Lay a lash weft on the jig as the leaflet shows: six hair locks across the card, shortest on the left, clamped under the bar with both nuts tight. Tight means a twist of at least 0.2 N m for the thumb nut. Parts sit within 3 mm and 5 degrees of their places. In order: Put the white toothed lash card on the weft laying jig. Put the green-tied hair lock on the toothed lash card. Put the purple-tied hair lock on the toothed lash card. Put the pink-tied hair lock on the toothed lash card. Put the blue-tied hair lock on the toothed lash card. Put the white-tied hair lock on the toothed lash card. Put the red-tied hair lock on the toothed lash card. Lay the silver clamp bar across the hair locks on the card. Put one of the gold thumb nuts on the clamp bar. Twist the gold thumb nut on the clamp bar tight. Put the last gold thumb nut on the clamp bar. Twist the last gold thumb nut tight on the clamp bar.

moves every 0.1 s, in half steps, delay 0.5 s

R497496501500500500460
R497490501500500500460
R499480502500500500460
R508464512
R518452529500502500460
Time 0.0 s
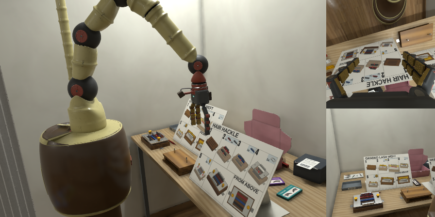C514 R531598517500600500479500598132e460451525

R536454556500506500460
R554468580500510500460
R566482596500512500460
R569490602500516500460
R568490603503520499460
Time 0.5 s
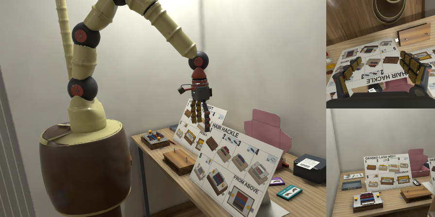C514 R533593519500600500479500598116e458450526

R566488603503522499460
R566488603503522499460
R568490603501522498467
R568492603501520498500
R571490602503520499500
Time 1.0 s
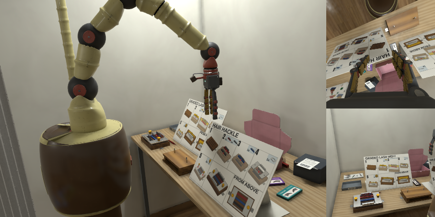C514 R549587542499600499491501600071e464453535

R566490596503516497500
R561488588502512496500
R550488574501510498500
R537490556503506499500
R525494538
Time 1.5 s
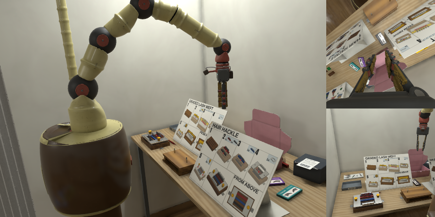C514 R568585570499600499511501599025e477462548

R518494525
R512494518
R508496512
R505498509
R503496503
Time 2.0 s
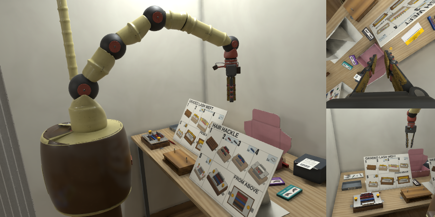C514 R583583592499600499521501598024e488475559

hold
R499496497
hold
hold
hold
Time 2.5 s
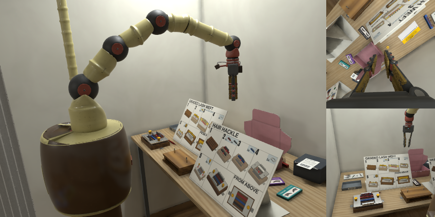C514 R586583596500600500520500598024e491480562

R497496497
hold
R496494494
R494492493
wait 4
B502506500
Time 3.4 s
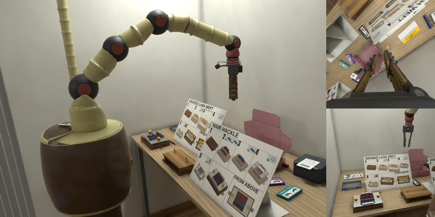C514 R586582596500600500520500598024e491480562

B504516500
B507527500
B510538500
B513547500
B515555500
B517560501
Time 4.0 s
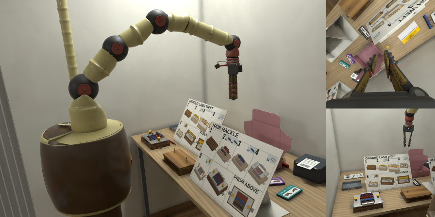C514 R586582596500600500520500598024e491479563

B517563501
B517563500
B517562500
B516558501
B514552501
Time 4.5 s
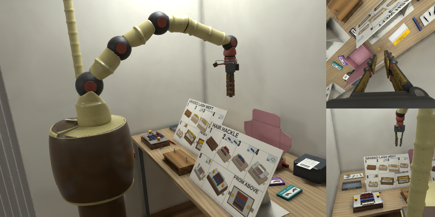C514 R587582619500600500520500598024e492480586

B512544500
B510535500
B507524500
B503513500
hold
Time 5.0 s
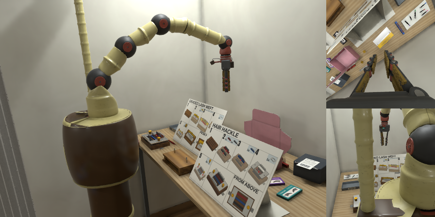C514 R589582654500600500520500598024e494479620

hold
hold
hold
R498500504
R497508497
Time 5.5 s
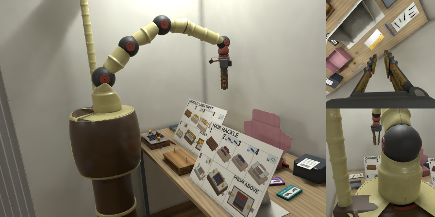C514 R590582671500600500520500598024e495479636

R497522492500502500500
R496546488500506500500
R497568486500512500500
R497594486500526500500
R498606488501538498500
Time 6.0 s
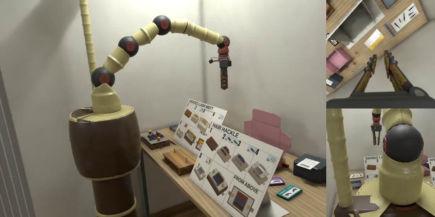C514 R590582671500600500520500598024e495479637

R497612486501548498500
R500608485501554498500
R498608484501556498500
R499608487501556498500
R499608487501550498500
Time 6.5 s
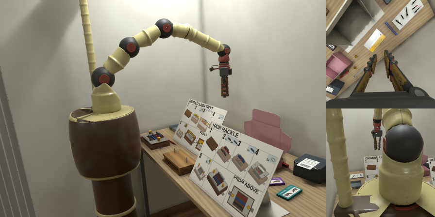C514 R590597669499600500531501595024e498485637

R499604487501540498500
R498588488501528498500
R499566493501516498500
R497544497501508498500
R496530498
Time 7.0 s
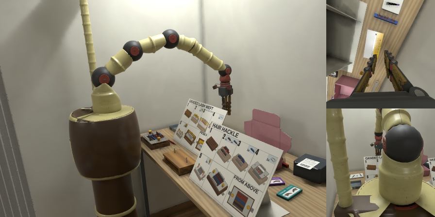C514 R590628666499600500572501570024e506501638

R496520498
R497516497
R499508497
R499502497
R498498499
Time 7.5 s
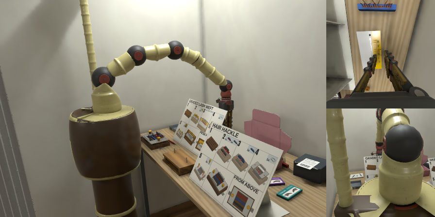C514 R591651664499600500586501551024e511516639

hold
hold
hold
hold
hold
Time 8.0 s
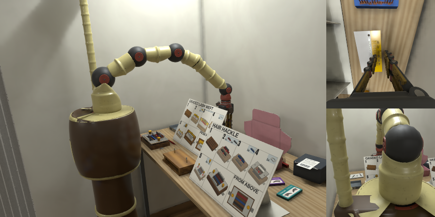C514 R590655664500600500586500551024e511519639

R498496499
R500496500
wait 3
R497504497
R495510496
R497516497
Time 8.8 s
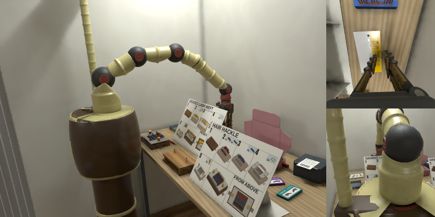C514 R591655664500600500586500551024e511519639

R499514497
R498510499
R496506498
hold
hold
R499496497500500500476
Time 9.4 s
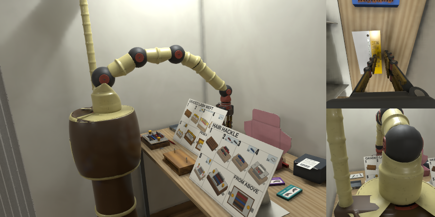C514 R590659664500600500586500551024e512521639

hold
hold
hold
hold
hold
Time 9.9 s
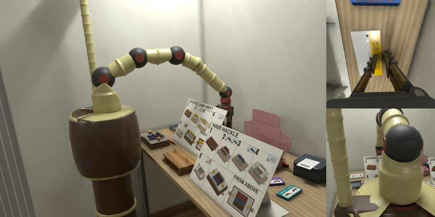C514 R590660664500600500586500551024e512523639

hold
hold
hold
hold
hold
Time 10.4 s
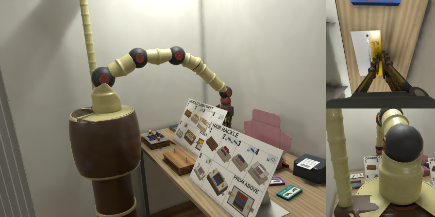C514 R590660664500600500586501551006e512523639

hold
R497484497
R497472497
R499466497
R499472497
R499482497
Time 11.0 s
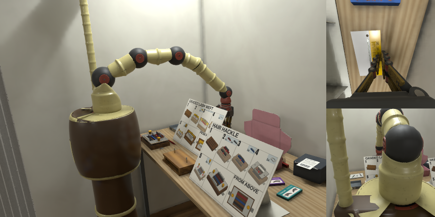C514 R590660664499600500586501551005e512523639

hold
hold
R499484497
R500466496
R501438492
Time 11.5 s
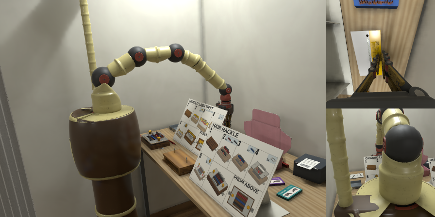C514 R590655664500600500586500551005e511519639

R500414485
R503386477
R501370470
R501364466499502502500
R498366462
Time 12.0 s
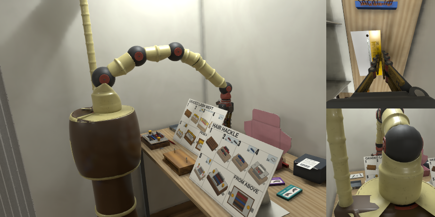C514 R591652664500600500586500551005e511516639

R493368458499502502500
R484372455499502502500
R471376445499504502500
R458384435
R439408423499502502500
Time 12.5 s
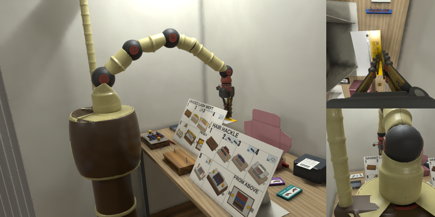C514 R591623658501600500586499551005e504496633

R423438414498504504500
R410478409498504504500
R404512407498504504500
R404540408
R408554413499504502500
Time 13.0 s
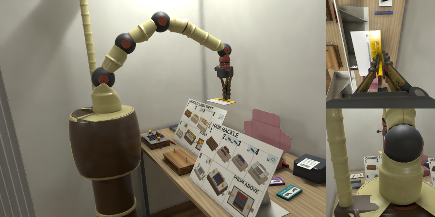C514 R586590645501600500587499548005e492473624

R411564418
R411568422499502502500
R414572426499504502500
R416576426
R418582425497502501500
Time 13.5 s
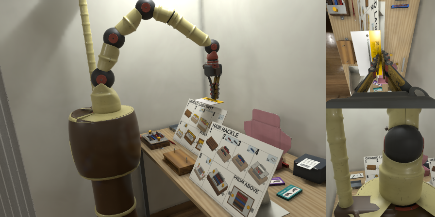C514 R563587621500600500589500546005e475458613

R420584426e522524462
R424584432e528530458
R431582437498502499500e530536458
R441574448
R455562462
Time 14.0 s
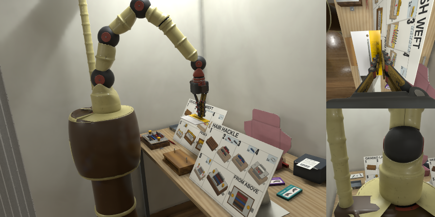C514 R539607600499600501590500543005e471457603

R473546476
R484534487
R492522494
R494516498
R498508499
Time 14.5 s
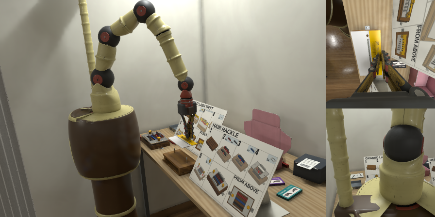C514 R520630583500600500591500542005e476465592

R497504501
R497500501
hold
hold
hold
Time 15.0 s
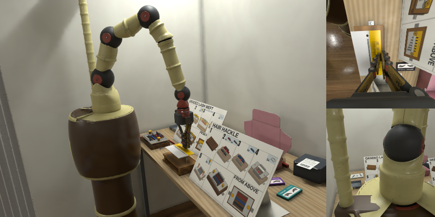C514 R516639579499600500591501542005e481472588

hold
hold
R498498504
hold
R497496503
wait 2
R499502502
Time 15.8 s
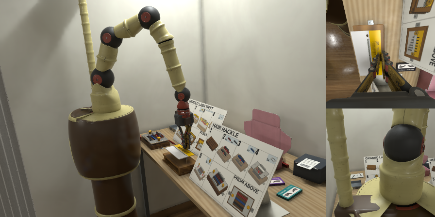C514 R517640579500600500591501542005e481472588

R499506502
R499508502
R500508500
R498506499
R497502501
R497498501500500500500
